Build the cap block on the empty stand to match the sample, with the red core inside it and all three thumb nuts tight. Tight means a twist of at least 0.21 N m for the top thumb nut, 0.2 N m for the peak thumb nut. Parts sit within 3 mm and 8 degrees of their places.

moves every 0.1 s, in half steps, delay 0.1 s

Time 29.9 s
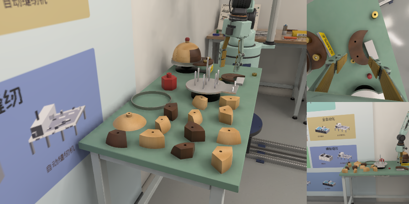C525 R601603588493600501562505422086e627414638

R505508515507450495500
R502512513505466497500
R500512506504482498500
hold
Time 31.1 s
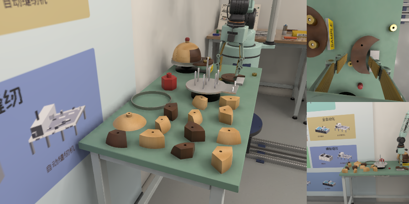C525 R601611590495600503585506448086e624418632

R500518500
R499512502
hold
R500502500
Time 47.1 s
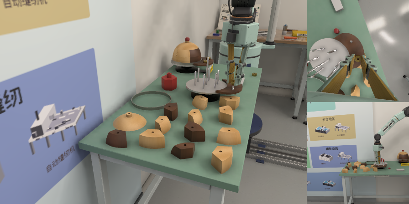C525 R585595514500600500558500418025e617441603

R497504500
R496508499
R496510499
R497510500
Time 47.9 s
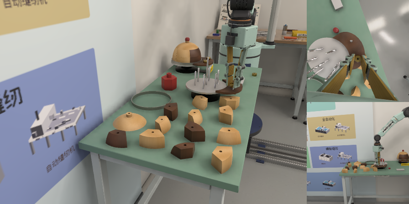C525 R585598514501600500558500418025e616442602

R500510500
R499508502
R499508502
R500500500
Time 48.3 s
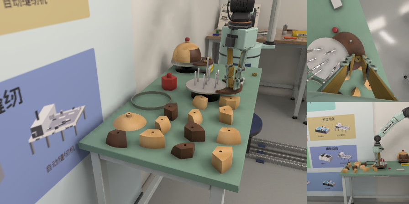C525 R585600514500600500558500418025e616443601

hold
hold
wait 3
R497500500500506500500
R497500500500534500500
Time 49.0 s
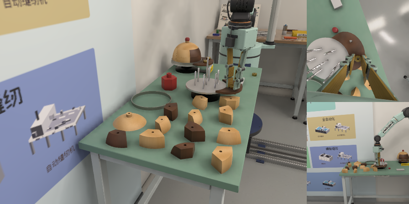C525 R585600514501600500557500418025e616443601

R497500500502566501500
R500500500500578503500
R498500499499580502500
R498500499500582500500
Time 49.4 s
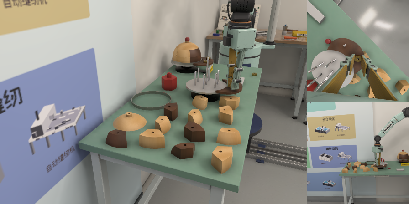C525 R585600514500600500512500401025e616443601

R498500499501582498500
R498500499500582500500
R498500499499580502500
R498500496499580502500
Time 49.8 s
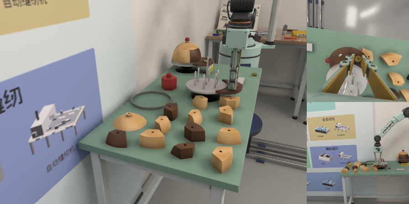C525 R585600514500600500452500412025e616443601

R498500496500582500500
R498500496500580500500
R497500495499580502500
R497500495499582502500
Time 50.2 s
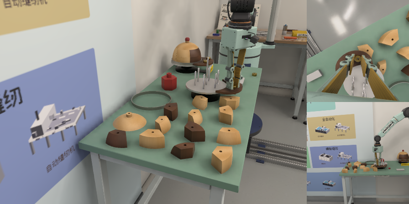C525 R585600514500600501410501456025e616443601

R497500495499582502500
R497500495497580500500
R495500493497580500500
R494500495499582502500
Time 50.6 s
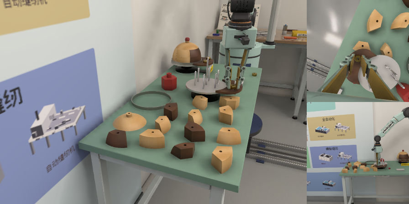C525 R585600514501600501402501517025e616443601

R494500495499582502500
R494500495499580502500
R494500495497580503500
R494498495497582503500
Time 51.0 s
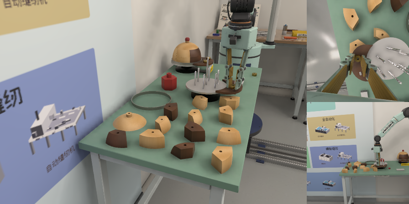C525 R586600514501600501430500572025e616443601

R493498496499582502500
R493498496499580502500
R493498496499580502500
R491498498500580503500
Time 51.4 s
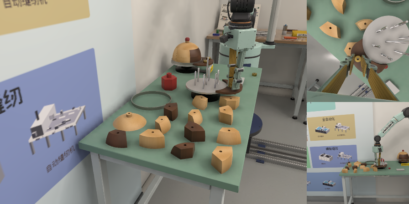C525 R586600514501600500486500599025e616443601

R491498498500580503500
R493498499500580503500
R493498499499582502500
R493498499500582503500
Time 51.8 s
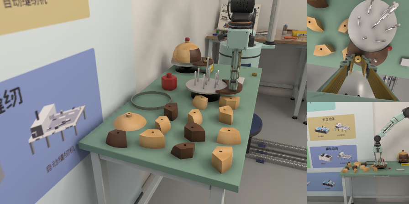C525 R586600514501600500546499589025e616443601

R493498499500580503500
R493498499500580503500
R494498500499582502500
R494498500500582503500
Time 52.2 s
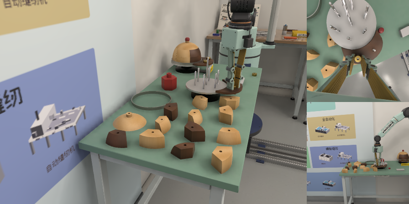C525 R585600514501600500589499545025e616443601

R494498500500580503500
R494498500502574501500
R494498500500546500500
hold
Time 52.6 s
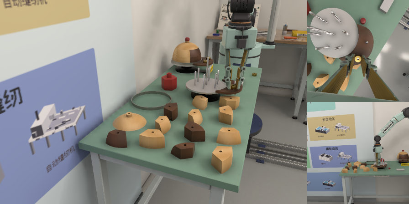C525 R585600513501600500599499490025e616443601

hold
hold
R500500500500500500500
hold
hold
hold
R500500500
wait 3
R500500500500500500511
hold
hold
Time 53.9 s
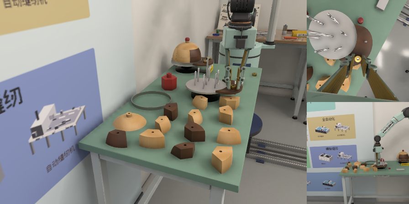C525 R585600513501600500599499487025e616443601

hold
hold
hold
R500500500500498500500
R500500500499486502500
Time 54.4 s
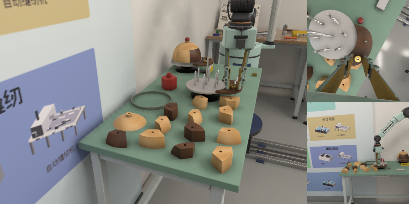C525 R585600513501600500599499487036e616443601

R499500502499472502500
R499500502500450500500
R500500500500430500500
R501500498500422500500
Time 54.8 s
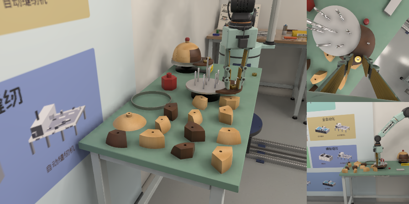C525 R585600514500600500600500510036e616443601

R500500500500422500500
R500502500500422500500
R500500500500422500500
R500498500500422500500
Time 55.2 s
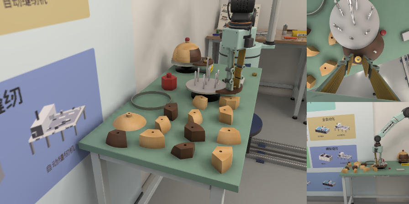C525 R585601514500600500576500565036e617443601

R500500500500422500500
R500500500500422500500
R500500500500422500500
R500500500500422500500
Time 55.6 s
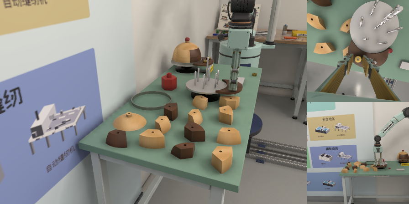C525 R585600514500600500526500597036e617443601

R500500500500424500500
R500500500500424500500
R500500500500422500500
R500500500500422500500
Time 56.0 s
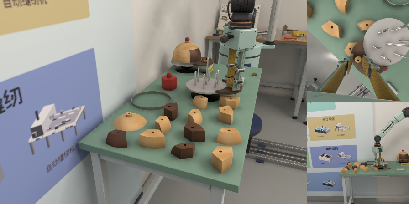C525 R585600514500600500466500594036e617443601

R500500500500422500500
R500500500500422500500
R500500500500422500500
R500500500500424500500
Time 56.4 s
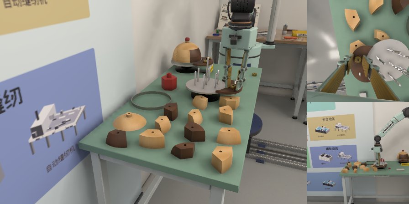C525 R585600514500600500418500557036e617443601

R500500500500422500500
R500500500500422500500
R500500500500422500500
R500500500500422500500
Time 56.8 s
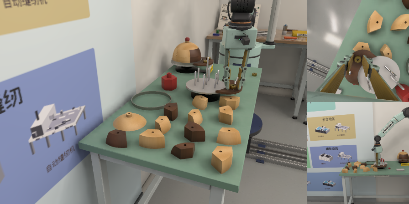C525 R585600514500600500400500501036e617443601

R500500500500422500500
R500500500500422500500
R500500500500422500500
R500500500500422500500
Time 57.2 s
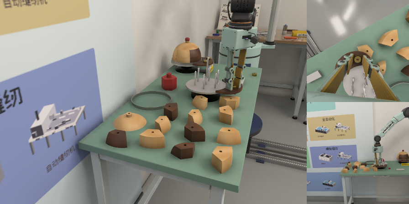C525 R585600514500600500418500443036e617443601

R500500500500424500500
R500500500500422500500
R500500500500422500500
R500500500500422500500
